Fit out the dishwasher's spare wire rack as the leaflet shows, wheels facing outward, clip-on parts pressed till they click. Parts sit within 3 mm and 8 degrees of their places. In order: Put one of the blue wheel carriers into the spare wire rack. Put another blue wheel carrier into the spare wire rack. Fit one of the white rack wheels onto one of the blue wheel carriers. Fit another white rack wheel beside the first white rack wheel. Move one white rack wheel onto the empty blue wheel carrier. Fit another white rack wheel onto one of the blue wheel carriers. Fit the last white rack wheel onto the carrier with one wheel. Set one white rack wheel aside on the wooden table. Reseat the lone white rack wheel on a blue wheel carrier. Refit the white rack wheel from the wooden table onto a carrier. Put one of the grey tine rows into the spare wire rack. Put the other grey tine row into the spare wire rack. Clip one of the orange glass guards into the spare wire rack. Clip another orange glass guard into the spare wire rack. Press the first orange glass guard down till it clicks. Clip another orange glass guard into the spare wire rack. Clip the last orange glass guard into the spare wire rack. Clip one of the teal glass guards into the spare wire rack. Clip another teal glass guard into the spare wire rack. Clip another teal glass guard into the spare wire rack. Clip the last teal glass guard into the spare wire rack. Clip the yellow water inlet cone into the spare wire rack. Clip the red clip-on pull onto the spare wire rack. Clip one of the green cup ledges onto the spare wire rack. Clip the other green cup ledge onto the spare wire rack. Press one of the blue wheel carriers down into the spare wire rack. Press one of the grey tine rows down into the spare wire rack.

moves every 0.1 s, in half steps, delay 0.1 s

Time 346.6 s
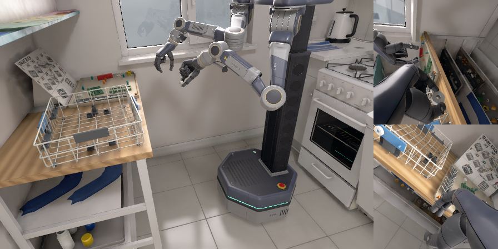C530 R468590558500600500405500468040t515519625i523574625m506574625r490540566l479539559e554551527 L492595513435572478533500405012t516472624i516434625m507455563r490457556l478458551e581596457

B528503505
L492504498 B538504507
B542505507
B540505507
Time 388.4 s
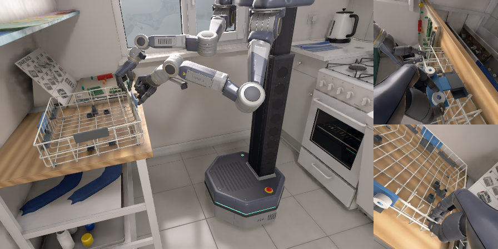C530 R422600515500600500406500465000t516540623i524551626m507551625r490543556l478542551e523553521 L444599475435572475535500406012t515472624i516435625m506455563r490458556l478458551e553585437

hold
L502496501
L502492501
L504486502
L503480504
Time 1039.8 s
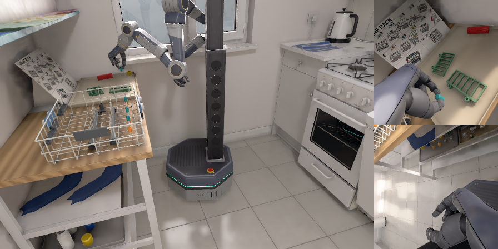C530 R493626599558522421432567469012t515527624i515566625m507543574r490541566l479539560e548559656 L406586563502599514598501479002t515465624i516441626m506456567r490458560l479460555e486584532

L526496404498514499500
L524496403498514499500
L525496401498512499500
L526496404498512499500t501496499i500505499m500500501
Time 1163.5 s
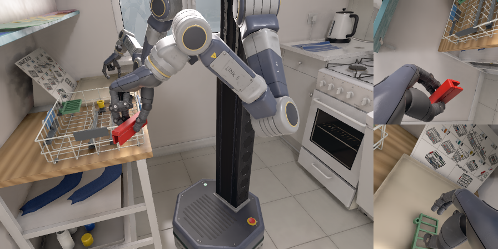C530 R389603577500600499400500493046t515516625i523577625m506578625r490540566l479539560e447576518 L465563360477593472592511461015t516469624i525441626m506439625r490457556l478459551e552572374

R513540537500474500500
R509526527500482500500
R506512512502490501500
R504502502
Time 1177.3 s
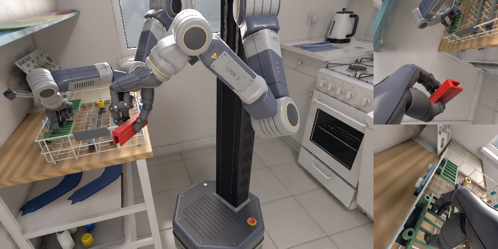C530 R376603433488599498474499597042t515518624i524575625m507575625r490543556l478542551e449564458 L465563360477593472592511461015t516469624i525441626m506439625r490457556l478459551e552572374

R497496501503500490500
R499498502502500492500
R499500502502500492500
R499500502502498492500
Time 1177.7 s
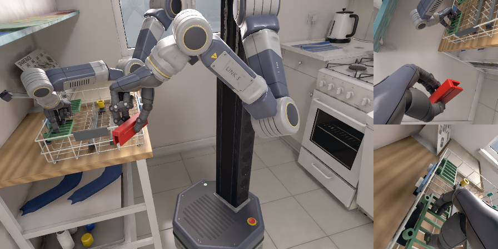C530 R376603433494600500474499597042t515519624i524575625m507575625r490543556l478542551e446561456 L465563360477593472592511461015t516469624i525441626m506439625r490457556l478459551e552572374

R499498502501500494500
R499500502500500496500
R499502502502500496500
R499502502
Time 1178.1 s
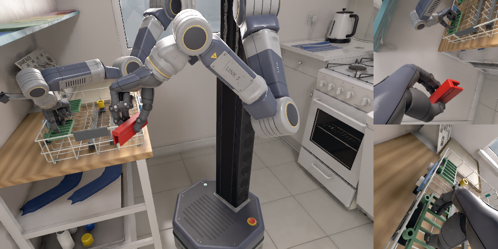C530 R376603433499600501474499597042t515519624i524575625m507576625r490543556l478542551e445559455 L465563360477593472592511461015t516469624i525441626m506439625r490457556l478459551e552572374

hold
R501500503
hold
hold
R501502503t503514498
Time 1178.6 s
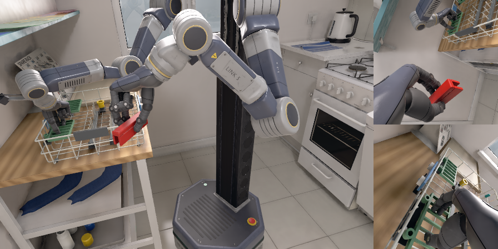C530 R376603433500600502474498597042t515519624i524575625m507576625r490543556l478542551e444558455 L465563360477593472592511461015t516469624i525441626m506439625r490457556l478459551e552572374

R501506503
R501506503
R501506503
R501504503
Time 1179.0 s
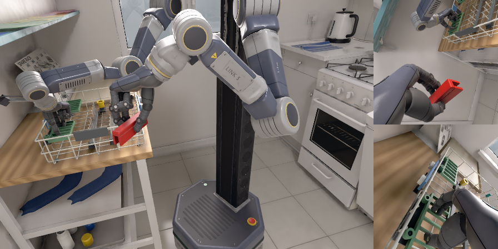C530 R376605433500600502474498597042t516518624i524575625m507575625r490543556l478542551e444558455 L465563360477593472592511461015t516469624i525441626m506439625r490457556l478459551e552572374

R501504503
R501504503
R501504503
R499504502
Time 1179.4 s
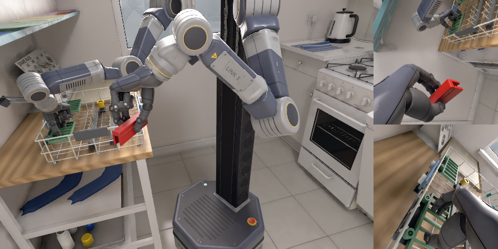C530 R376606433500600502474498597042t516518624i524575625m507575625r490543556l478542551e444558455 L465563360477593472592511461015t516469624i525441626m506439625r490457556l478459551e552572374

hold
hold
R502500501
R502498501t502511498i499495499m499495499
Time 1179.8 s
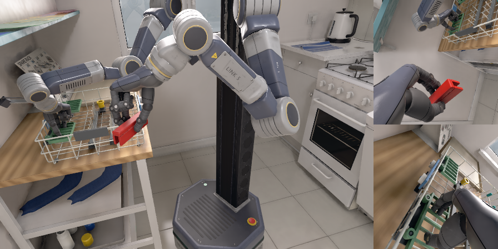C530 R376606433500600502474498597042t515518624i524575625m507575625r490543556l478542551e444558455 L465563360477593472592511461015t516469624i525441626m506439625r490457556l478459551e552572374

R501498503t501504500i500498500m500498500
Rt500499500i500501500m500501500
Rt500498500i500502500m500502500
hold
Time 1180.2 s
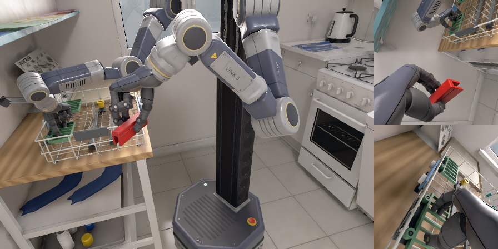C530 R376606433500600502474498597044t515517625i524577625m506577625r490543556l478542551e444558455 L465563360477593472592511461015t516469624i525441626m506439625r490457556l478459551e552572374

Rm500501500
R501498503
R501494503
R502490501
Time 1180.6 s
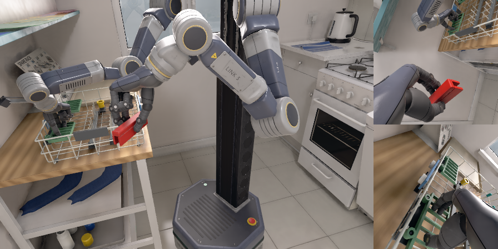C530 R376605433500600502474498597046t515516624i524578625m506577625r490543556l478542551e444558455 L465563360477593472592511461015t516469624i525441626m506439625r490457556l478459551e552572374

R502482501
R501474503
R496468503497500507500m500499500r500499502l500499503
R493466501493500514500r500498506
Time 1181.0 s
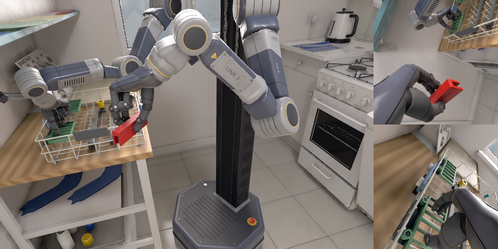C530 R376601433499600501474499597046t515516624i524578625m506578625r490543556l478542551e444558455 L465563360477593472592511461015t516469624i525441626m506439625r490457556l478459551e552572374

R487468498493498519500r500499504l501498506
R484474497494498517500
R490484497497500512500r500498504l500500503 Lt502478492m500508496
Rl500500502
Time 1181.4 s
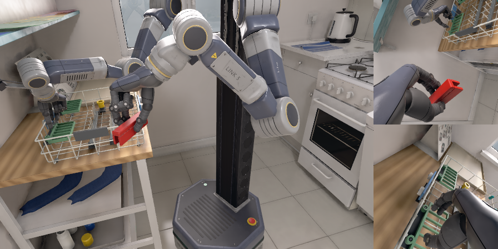C530 R372595432487599496473500596046t515516624i524578625m506577625r490541561l479539557e446560456 L465563360477593472592511461015t516469624i525441626m506439625r490457556l478459551e552572374

R501498503500500500500m500501500
Rr500500502
Rl500500501
Rt499497500i499504501m500495498
Rt500488501i497513501m499483489
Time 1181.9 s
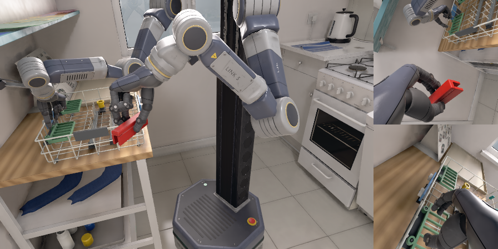C530 R372595432487599497474500596046t515516624i524578625m506578625r490539565l479539559e446560456 L465563360477593472592511461015t515469624i525441626m507439625r490457556l478459551e552572374

Rt500479500i495520500m499470471
Rt500476498i494520498m500474461
Ri494515497m501485463r500501501
Rt500491498m501495482
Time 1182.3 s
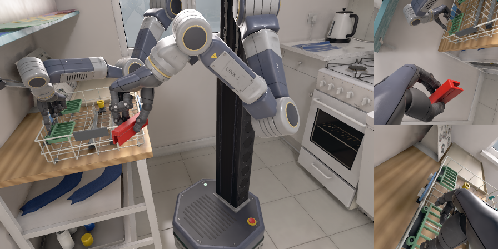C530 R372595432487599497474500596061t515497625i519598626m505548596r490540565l478539560e446560456 L465563360477593472592511461015t515469624i525441626m507439625r490457556l478459551e552572374

Rm500498493
Rm500500497
hold
hold
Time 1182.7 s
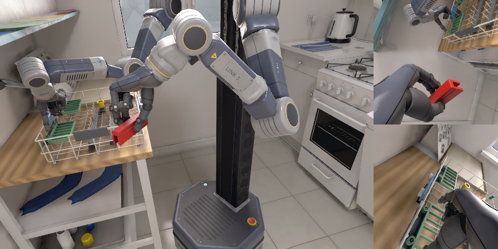C530 R372595432487599497474500596071t515488623i515606624m506543576r490540566l478539560e446560456 L465563360477593472592511461015t515469624i525441626m507439625r490457556l478459551e552572374

hold
hold
Lt504478492m499508497
hold
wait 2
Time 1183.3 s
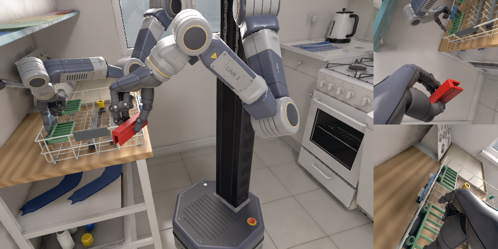C530 R372595432487599497474500596072t515488623i515606624m506543575r490540566l478539560e446560456 L465563360477593472592511461015t516469624i525441626m507439625r490457556l478459551e552572374

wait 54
R497502501t500514502i500486502
R495504502t500517502i500483502
R490506502t500515501i500485501
R488508501t500502500i500499500
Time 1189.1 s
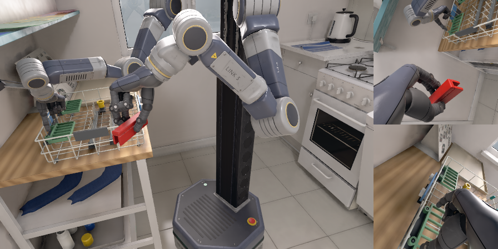C530 R371595432487599497474500596051t515501625i515591626m506543575r490540566l478539560e446560456 L465563360477593472592511461015t516469624i525441626m507439625r490457556l478459551e552572374

R491510500t500511500i501488500m500500498r500500498l501500499
R491514500t500504500i500497500m500500499r500500499l501500500
R493514501i500497500
R494514499t500502500i500499500m500500501r500500501
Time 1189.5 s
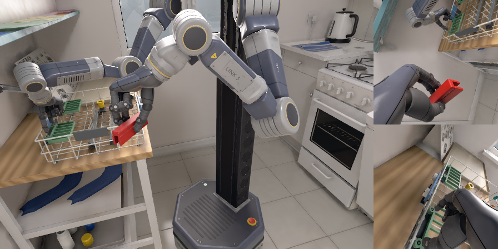C530 R369598431487599497474500596039t515509625i515584626m506544573r490540565l479539559e444558455 L465563360477593472592511461015t516469624i525441626m507439625r490457556l478459551e552572374

R496512500t500509499i501488499m500500499r500500499l500500499
R499508502t500501500i500498500m500500501r500500501l500499500
Rt500510499i500491499m500500499r500500499
R501500503t500497500i500505500m500500501r500500501l500500501
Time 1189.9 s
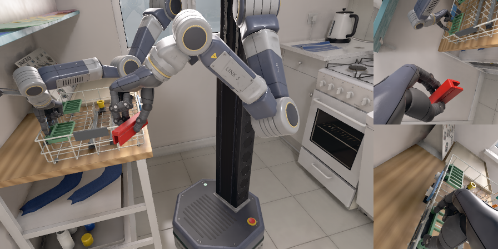C530 R368601431487599497474500596032t515513624i515578626m506543574r490540566l479539559e443558455 L465563360477593472592511461015t516469624i525441626m507439625r490457556l478459551e552572374

Ri500504500
hold
hold
R501502503
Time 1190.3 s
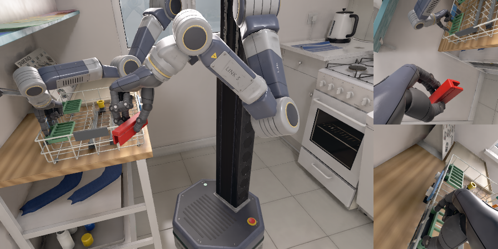C530 R368601431487599497474500596035t515512624i515582625m506543574r490540566l479539560e443558455 L465563360477593472592511461015t516469624i525441626m507439625r490457556l478459551e552572374

R503504504
R503506504
R501506503
R501508503
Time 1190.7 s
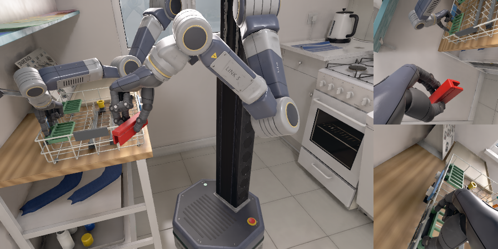C530 R368601431486599497474500596036t515511624i515582625m506543574r490540566l479539560e443558456 L465563360477593472592511461015t516469624i525441626m507439625r490457556l478459551e552572374

R501510503
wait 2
R500514504
R500518504
R502520505
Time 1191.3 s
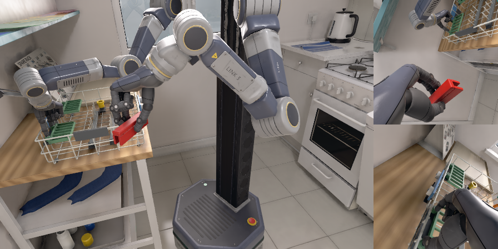C530 R367602431486599496474500596036t515511624i515582625m506543574r490540566l479539560e443557456 L466563360477593472592511461015t516469624i525441626m507439625r490457556l478459551e552572374

R500524504
R500528504
R502530505t501501501
hold
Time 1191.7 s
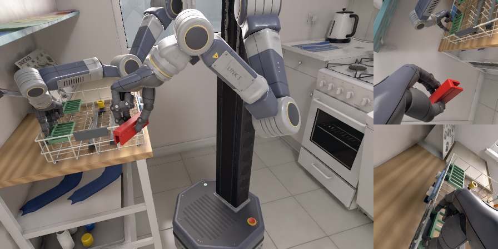C530 R367602431485599496474500596036t514511624i515582625m506543574r490540566l479539560e443557455 L466563360477593472592511461015t516469624i525441626m507439625r490457556l478459551e552572374

hold
R502532505
hold
R502530505
R502522505t502501500
R502514505i501501500
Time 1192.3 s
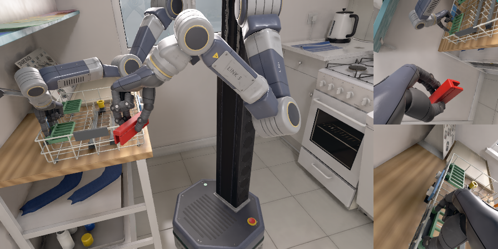C530 R367602431485599495474501596036t514511625i515582625m506543574r490540566l479539560e443557456 L466563360477593472592511461015t516469624i525441626m507439625r490457556l478459551e552572374

R502504505
R500496504
R500490504
R502486505t501496500i499504500
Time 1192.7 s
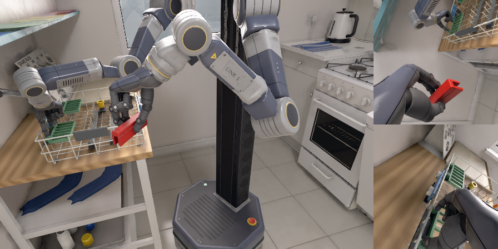C530 R367601431487599496474500596036t515512624i516583625m506543574r490540566l479539560e443558456 L465564360477593472592511461015t516469624i525441626m507439625r490457556l478459551e552572374

R503488504t499487500i499512500
R504494502t499479499i500518499
Rt499481498i500516499
R502504501t500488498i500511498
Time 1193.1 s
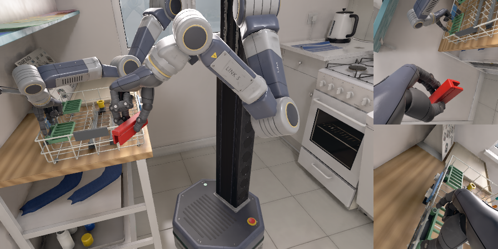C530 R367599431487599497474500596054t515500625i515595625m506543574r490540566l479539560e443558456 L465563360477593472592511461015t516469624i525441626m507439625r490457556l478459551e552572374

R499510502
R499512502
R501508503
hold
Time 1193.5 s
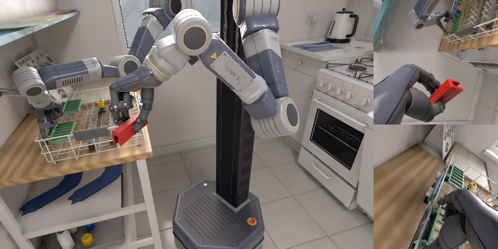C530 R367601431487599497474500596069t515488623i515602625m506543574r490540566l479539560e443557456 L465563360477593472592511461015t516469624i525441626m507439625r490457556l478459551e552572374

hold
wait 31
R503504504
R502508505
R502508505
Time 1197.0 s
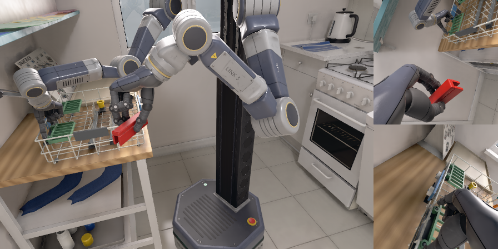C530 R367602431487599497474500596069t515488623i515602625m506543574r490540566l479539560e443558456 L465563360477593472592511461015t516469624i525441626m507439625r490457556l478459551e552572374

R500506504
R501506503
R502506501
hold
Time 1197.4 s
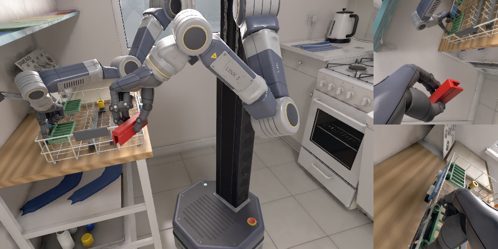C530 R367604431487599497474500596069t515488623i515602625m506543574r490540566l479539560e443558456 L465563360477593472592511461015t516469624i525441626m507439625r490457556l478459551e552572374

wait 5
Rt499500500
hold
hold
hold
Rt499506502i500498501
Rt499510502i500495501
Rt500509501
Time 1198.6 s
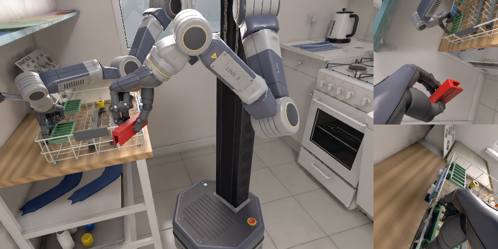C530 R367605431487599497474500596067t515490624i515601625m506543574r490540566l479539560e443558456 L465563360477593472592511461015t516469624i525441626m507439625r490457556l478459551e552572374

Rt499504501i500499500
Rt499505502i500497501m500500498r500500498l500500498
Rm500500497r500500497
Rm500500497l500500497
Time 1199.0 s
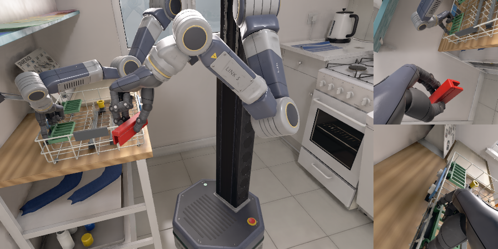C530 R367604431487599496474500596066t515491624i515600625m506544573r490540565l479539559e443558456 L465563360477593472592511461015t516469624i525441626m507439625r490457556l478459551e552572374

Rm500500497r500500497
Rm500500497l500501498
Rl500501498
R500498504r499501498
hold
R501496503
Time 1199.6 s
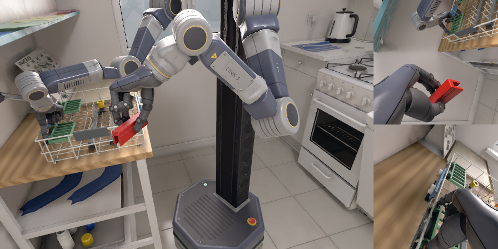C530 R367604431487599496474500596066t515491624i515600625m506544569r490541561l478540555e443558456 L465563360477593472592511461015t516469624i525441626m507439625r490457556l478459551e552572374

hold
hold
hold
R501494503
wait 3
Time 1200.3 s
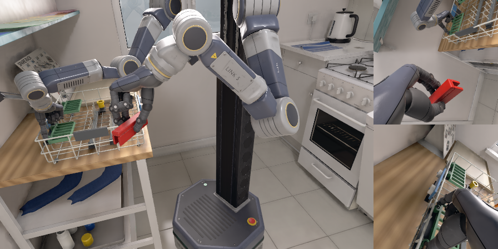C530 R367604431487599497474500596065t515491624i515600625m506544569r490541560l478540555e443558456 L465563360477593472592511461015t516469624i525441626m507439625r490457556l478459551e552572374

R501500503t501510502i500493502
R501502503i500492502m500500499
R503502504t500503501i500497501
Rt500498500i500501500m500500501
Rt500497499i500502499m500500501
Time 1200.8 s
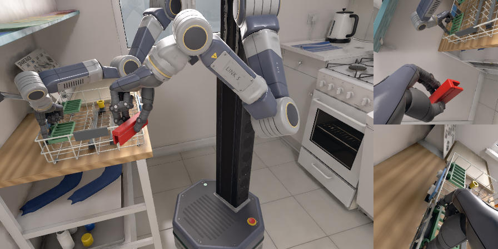C530 R367604431486599497474500596065t515492624i515600626m506544568r490541560l478540555e443558456 L465563360477593472592511461015t516469624i525441626m507439625r490457556l478459551e552572374

R501502503t500497499i500504499
Ri500504499
Ri500504499
hold
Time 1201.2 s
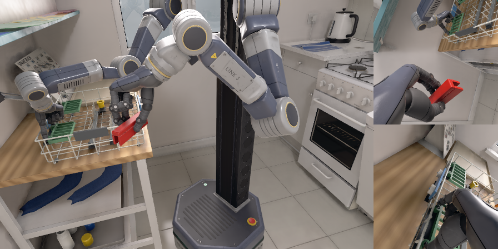C530 R367604431487599497474500596069t515488623i515602625m506544569r490541560l478540555e443558456 L465563360477593472592511461015t516469624i525441626m507439625r490457556l478459551e552572374

Rt499499500
hold
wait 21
Rt499500499
hold
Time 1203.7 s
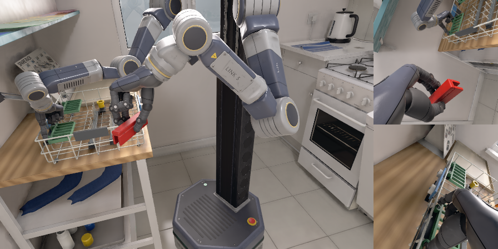C530 R367604431487599497474500596071t515488623i515604624m506544569r490541560l478540555e443558456 L465563360477593472592511461015t516469624i525441626m507439625r490457556l478459551e552572374

hold
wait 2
Rt499498499
Rt499497499
hold
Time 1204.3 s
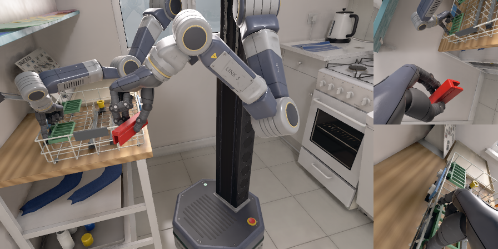C530 R367604431487599497474500596071t515487622i515604624m506544569r490541560l478540555e443558456 L465563360477593472592511461015t516469624i525441626m507439625r490457556l478459551e552572374

Rt499498499
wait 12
Rt500499500
R501492503
R503486504
R505476503t501502501i500501499m500500501r500500501l500500501
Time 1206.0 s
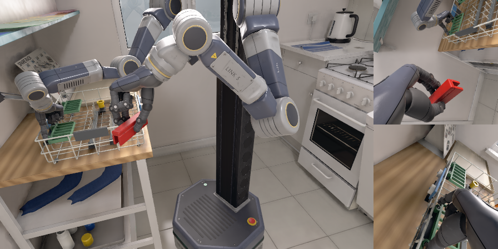C530 R367604431487599497474500596074t514484621i515604624m506544569r490541560l478540555e443558456 L465563360477593472592511461015t516469624i525441626m507439625r490457556l478459551e552572374

R509468504t501503502m500500503r500500502l500500502
R521460512t501504502i500502499m500500504r500500503
R533458523500498500500l500500502
R547468532500490500500m500500502r500500502
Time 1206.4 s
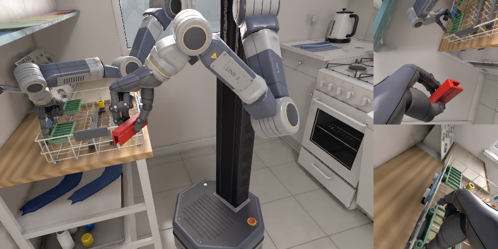C530 R369597432486599496474500596070t515487623i515601625m506543572r490541562l478540557e444559456 L465563360477593472592511461015t516469624i525441626m507439625r490457556l478459551e552572374

R552478536500484500500r500500502
R536490526500488500500m500500501l501500501
hold
Rr500499501
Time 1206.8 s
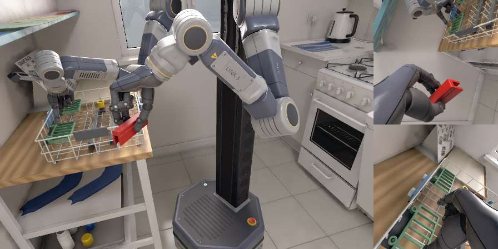C530 R379592438486599495466500594069t515488623i515601625m506543574r490541565l478540558e452569462 L465563360477593472592511461015t516469624i525441626m507439625r490457556l478459551e552572374

Rl500499501
R501498503
hold
hold
